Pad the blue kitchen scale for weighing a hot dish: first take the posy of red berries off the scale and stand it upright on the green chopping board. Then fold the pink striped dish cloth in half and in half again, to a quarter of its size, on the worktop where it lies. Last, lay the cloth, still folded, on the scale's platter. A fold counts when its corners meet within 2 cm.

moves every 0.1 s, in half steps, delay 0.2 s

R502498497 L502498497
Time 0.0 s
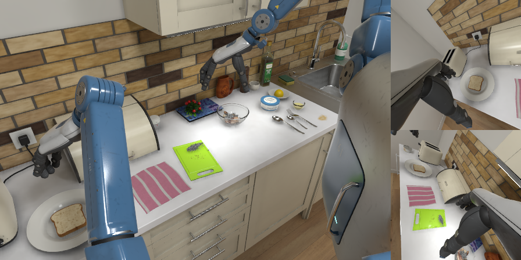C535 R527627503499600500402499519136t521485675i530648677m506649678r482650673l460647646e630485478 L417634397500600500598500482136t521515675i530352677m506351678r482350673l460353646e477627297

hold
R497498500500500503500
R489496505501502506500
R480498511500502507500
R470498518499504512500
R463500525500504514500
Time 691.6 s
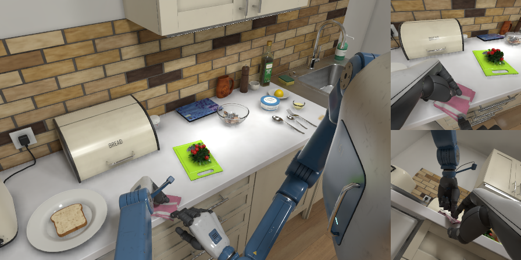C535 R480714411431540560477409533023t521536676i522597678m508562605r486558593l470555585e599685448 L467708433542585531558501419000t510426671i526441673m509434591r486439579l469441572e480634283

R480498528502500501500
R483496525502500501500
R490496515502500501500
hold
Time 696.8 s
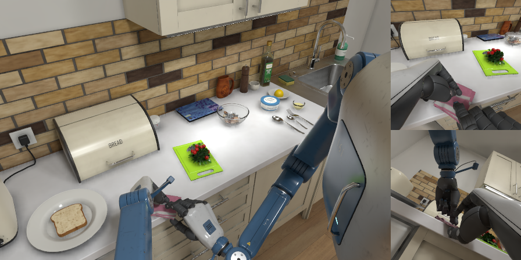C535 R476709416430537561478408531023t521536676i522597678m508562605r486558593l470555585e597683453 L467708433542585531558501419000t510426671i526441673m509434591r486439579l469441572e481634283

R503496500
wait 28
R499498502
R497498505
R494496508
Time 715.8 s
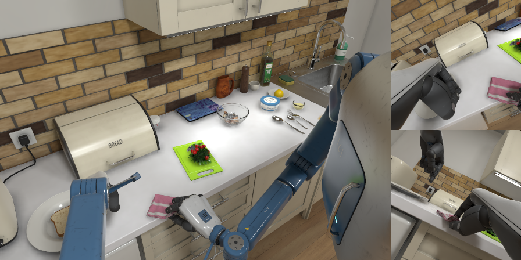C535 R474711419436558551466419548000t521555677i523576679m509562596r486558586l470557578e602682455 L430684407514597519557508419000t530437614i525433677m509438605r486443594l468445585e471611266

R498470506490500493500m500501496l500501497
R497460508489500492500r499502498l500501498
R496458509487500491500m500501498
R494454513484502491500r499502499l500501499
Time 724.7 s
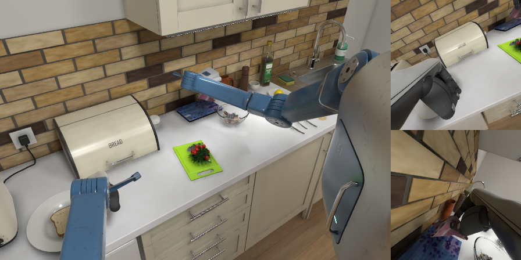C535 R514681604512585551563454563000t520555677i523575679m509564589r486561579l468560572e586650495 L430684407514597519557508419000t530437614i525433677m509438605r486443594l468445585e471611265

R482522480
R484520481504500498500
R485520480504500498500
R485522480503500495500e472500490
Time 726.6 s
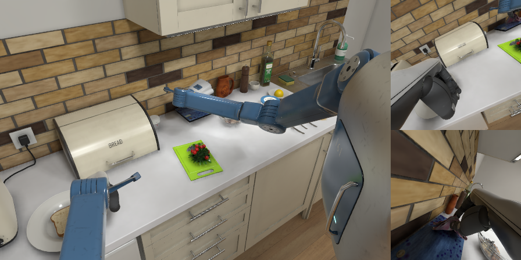C535 R505692597516582555560447560000t520555677i523575679m509564589r486561579l468560572e578654490 L430684407514597519557508419000t530437614i525433677m509438605r486443594l468445585e471611265

R486514488503500495500
R488512489505500496500
R488516489505500496500
R488514489506500495500
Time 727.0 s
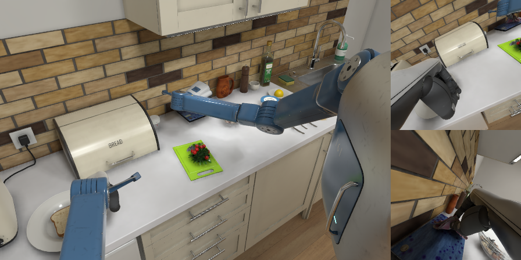C535 R503694596519580557559444559000t520555677i523575679m509564589r486561579l468560572e575654489 L430684407514597519557508419000t530437614i525433677m509438605r486443594l468445585e471611265

R490512490505500496500
R492512490505500496500
R492512490505500496500
R492512490505500496500
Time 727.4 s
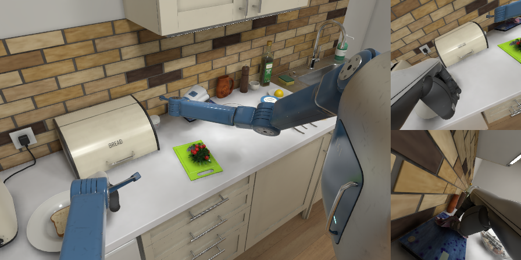C535 R500697595521577560557440557000t520555677i523575679m509564589r486561579l468560572e571654487 L430684407514597519557508419000t530437614i525433677m509438605r486443594l468445585e471611265

R491510489505498496500
R492510490503500495500
R496504492502500497500
hold
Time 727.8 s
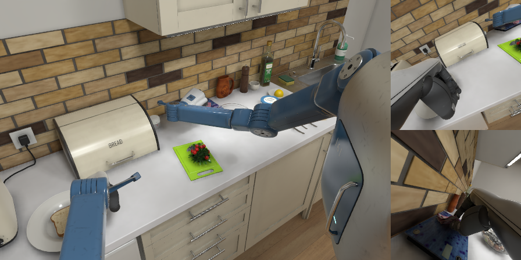C535 R498700593523574562554437555000t520555677i523575679m509564589r486561579l468560572e568655485 L430684407514597519557508419000t530437614i525433677m509438605r486443594l468445585e471611265

hold
hold
R504494498i504475490
Rt503515494i503485494m500500503r500499502l501499502
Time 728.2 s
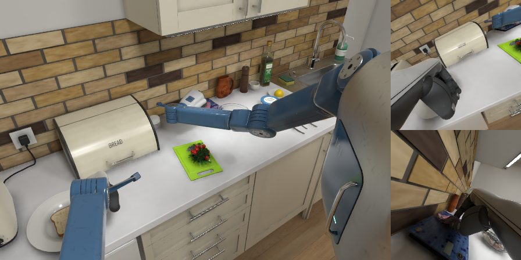C535 R498701593525574563554436554000t520555677i523575679m509564589r486561579l468560572e566655484 L430684407514597519557508419000t530437614i525433677m509438605r486443594l468445585e471611265

R502492497t500497498i495504498m500499508r500498505l501497507
R501490496t500483500i490519499m500496512r500497511l502495509
R501490496t504481501i495520499m500498511r500498507l501498509
R501490496t501486501m499500508
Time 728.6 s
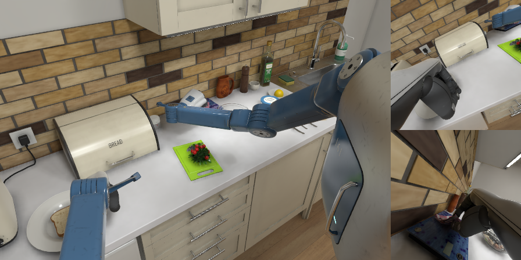C535 R498700593524574563554436555000t519554675i525577678m509563595r486559584l469557577e566655484 L430684407514597519557508419000t530437614i525433677m509438605r486443594l468445585e471611265

R499492494t500495500i499505500m499501503r500500503l500500502
R497492493t500499500m500501501l501500502
R497494490t500501500r500500503
R497494490499500502500i500499500r500500502
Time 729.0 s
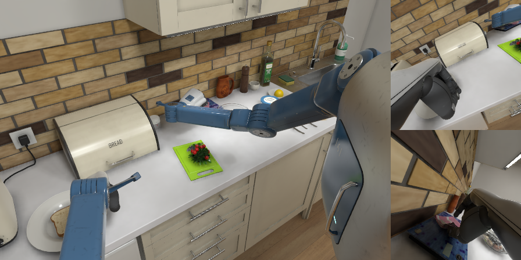C535 R497699593524574563554436555019t521538676i521595678m509561605r486557591l469555584e566655484 L430684407514597519557508419000t530437614i525433677m509438605r486443594l468445585e471611265

R495494489
R495494489499500502500
R494494488498500503500
R492494487
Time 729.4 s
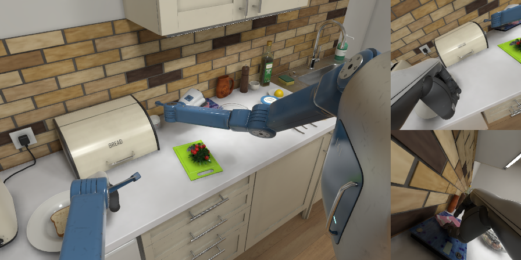C535 R496699591524574562554437555019t522538676i522595678m509562605r486557593l470556585e566655484 L430684407514597519557508419000t530437614i525433677m509438605r486443594l468445585e471611265

R490494486498500503500
R490494486497500505500
R494492488495500504500
R497490490496500502500
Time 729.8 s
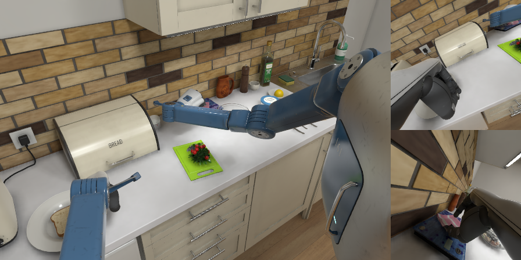C535 R494699589522576561556439556018t522538676i522595678m509562605r486557593l470556585e565655483 L430684407514597519557508419000t530437614i525433677m509438605r486443594l468445585e471611265

R497492493
R501494496
hold
hold
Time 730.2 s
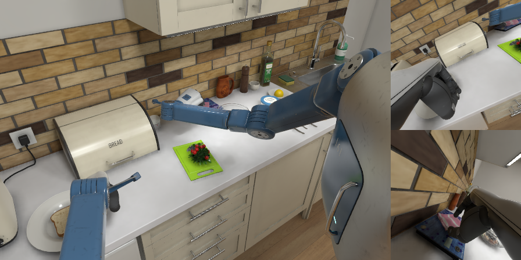C535 R492698588521578559557441557018t522538676i522595678m509562605r486557593l470556585e565655483 L430684407514597519557508419000t530437614i525433677m509438605r486443594l468445585e471611265

R505484493
R508474489
R513468485
R515472482
R523476474
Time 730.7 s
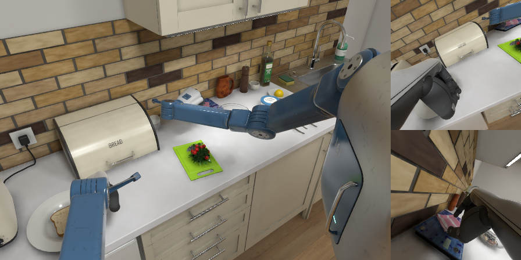C535 R493696587521578559557441557018t522538676i522595678m509562605r486557593l470556585e566656483 L430684407514597519557508419000t530437614i525433677m509438605r486443594l468445585e471611265

R526482470
R529484469
R524486476e519504504
R516490484
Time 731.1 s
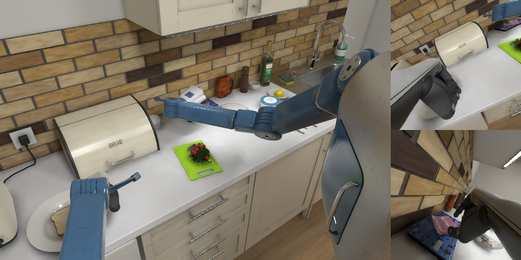C535 R497692582521578559557441558018t522538676i522595678m509562605r486557593l470556585e573658484 L430684407514597519557508419000t530437614i525433677m509438605r486443594l468445585e471611265

R507494493
hold
hold
hold
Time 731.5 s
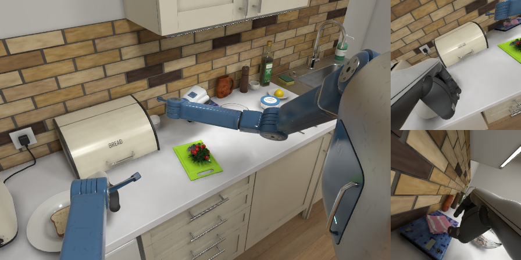C535 R500690579521578559557441558018t522538676i522595678m509562605r486557593l470556585e578659485 L430684407514597519557508419000t530437614i525433677m509438605r486443594l468445585e471611265

R505494493499492502500
R508492489497480500500
R513490482496470502500
R514490480496464502500
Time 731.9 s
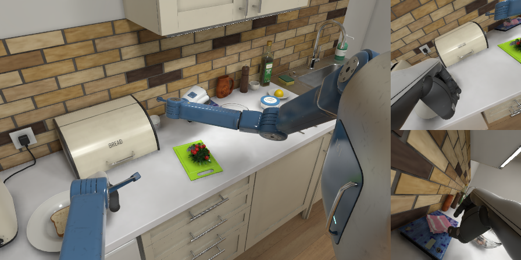C535 R500690579520578559556441559018t522538676i522595678m509562605r486557593l470556585e579659485 L430684407514597519557508419000t530437614i525433677m509438605r486443594l468445585e471611265

R515488479494460501500
R512490479494458501500e596486523
R512490479493458503500e595478525
R512490479493460503500e593472524
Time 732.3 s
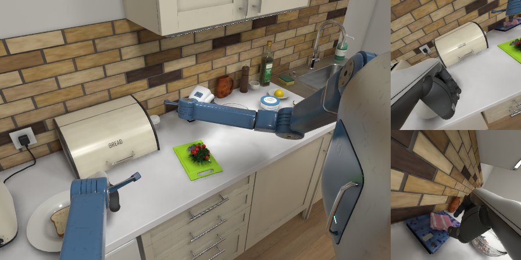C535 R502690576506580559541444572018t522539676i522595678m509562605r486557593l470556585e597660488 L430684407514597519557508419000t530437614i525433677m509438605r486443594l468445585e471611265

R512488479493460503500
R512488479493460503500
R510492482494466501500
R508492486496476502500
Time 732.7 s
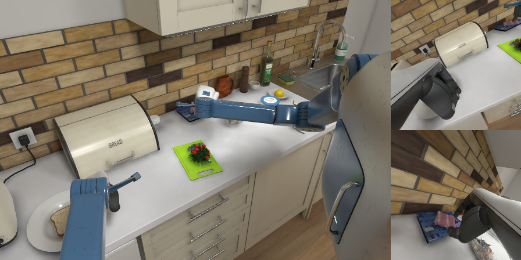C535 R503689572489583555520447583018t522539676i522595678m509562605r486557593l470556585e617655493 L430684407514597519558508419000t530437614i525433677m509438605r486443594l468445585e471611265

R504494491499486502500
hold
hold
hold
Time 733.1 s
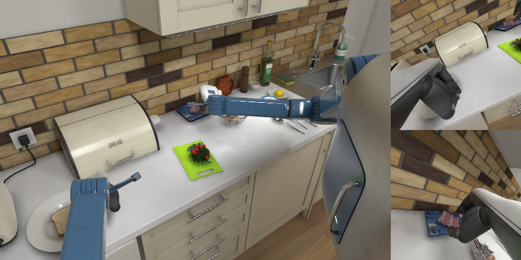C535 R504688569479584550505450586018t522539676i522595678m509562605r486557593l470556585e629650495 L430684407514597519558508419000t530437614i525433677m509438605r486443594l468445585e471611265

hold
hold
R504496498
hold
R503498500
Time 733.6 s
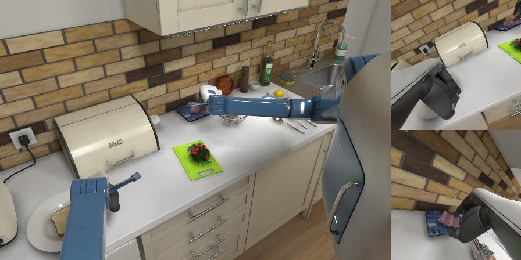C535 R504688569479584550504450586018t522539676i522595678m509562605r486557593l470556585e629649495 L430684407514597519557508419000t530437614i525433677m509438605r486443594l468445585e471611265

hold
hold
hold
R515474489497498498500t500495500i500504500e508482513
R529450479493496495500t500492500i500508500e527466521
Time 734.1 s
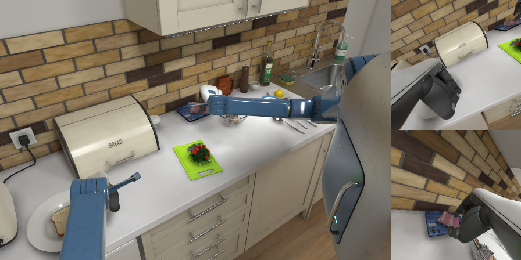C535 R504688569479584550504450586018t522539676i522595678m509562605r486557593l470556585e629649495 L430684407514597519557508419000t530437614i525433677m509438605r486443594l468445585e471611265

R543426474491492491500t500489500i500510500e542452524
R551422470490492490500t500489500i500511500e546450522
R556418469490492490500t500489500i500511500e548450519
R559422468490490490500t500489500i500511500e551456511
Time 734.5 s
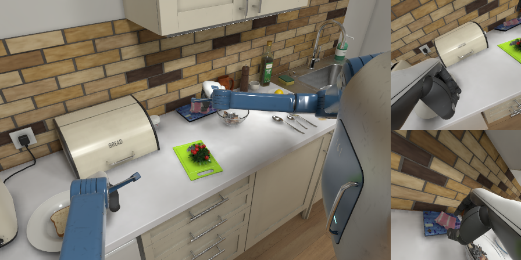C535 R509681566479586546500453588030t521530676i522603678m509562605r486557593l470556585e635644498 L430684407514597519557507418000t530437614i525433677m509438605r486443594l468445585e471611265

R568430472489488488500t500489500i500510500e560464498
R580438476489488488500t500491500i500508500e568470487
R594450478492488487500e577478474
R601456481494486488500e584484461
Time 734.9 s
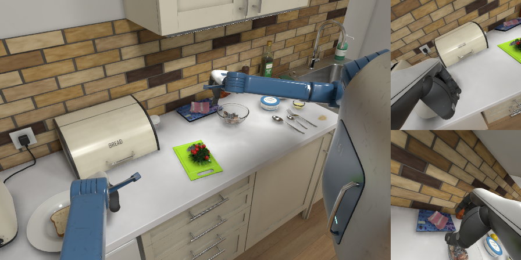C535 R521666561482590539491459591052t521516677i522617678m509562605r486557593l470556585e648635499 L430684407514597519558508419000t530437614i525433677m509438605r486443594l468445585e471611265

R603460482494486488500e583486455
R603458482492488490500e579484453
R603460482494488488500e573490449
R600460482494488488500e555516439
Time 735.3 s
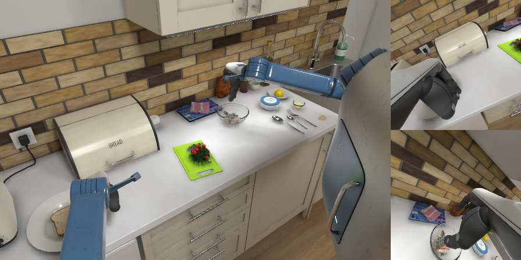C535 R540657557486593533479465591059t521511677i522622678m509562605r486557593l470556585e666632490 L430684407514597519557508419000t530437614i525433677m509438605r486443594l468445585e471611266

R586468485494490491500e541520446
R566474490495492494500e531508463
R536484494
R515492496
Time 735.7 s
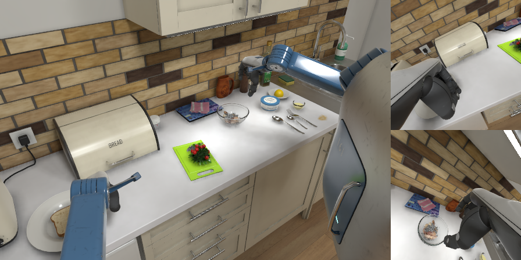C535 R559650553489596527470471591059t521511677i522622678m509562605r486557593l470556585e679634478 L430684407514597519557508419000t530437614i525433677m509438605r486443594l468445585e471611266

R504498498500500497500
hold
hold
Lt500500503i499495502
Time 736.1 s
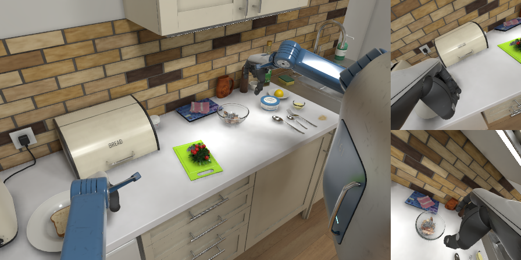C535 R564649553491596526467473590059t521511677i522622678m509562605r486557593l470556585e681634475 L430684407514597519557508419000t530437614i525433677m509438605r486443594l468445585e471611266

Lt498502525i497477505
Lt495526554i496449506
Lt493558556i496437500l501500500
Lt494571531i499449495
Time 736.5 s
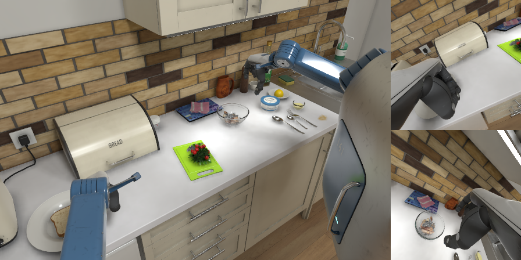C535 R564649553491596526467473590059t521511677i522622678m509562605r486557593l470556585e681633475 L430684407514597519557508419000t529437623i523424679m509438605r486443594l468445585e471611266

Lt498544507i501472494l501500500
Lt499520497i501488497
Lt500508498
hold
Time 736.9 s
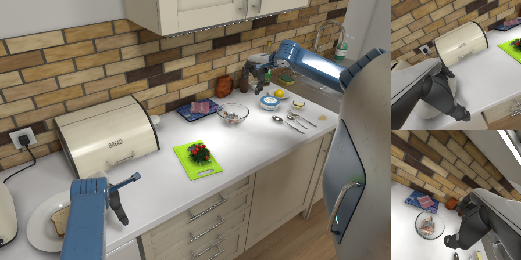C535 R564649553491596526467473590059t521511677i522622678m509562605r486557593l470556585e681633476 L430684407514597519557508419089t522508677i521357678m509438605r486443594l469445585e471611266

hold
Li501500500
hold
hold
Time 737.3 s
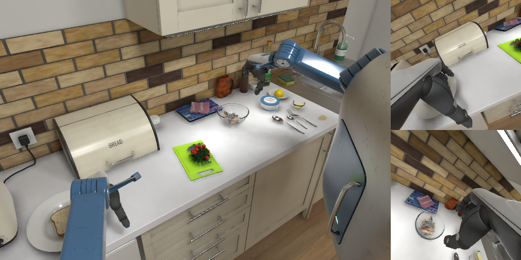C535 R564649553491596526467473590059t521511677i522622678m509562605r486557593l470556585e681633476 L430684407514597519557508419100t522515675i521352676m509438605r486443594l469445585e471611266

hold
hold
hold
hold
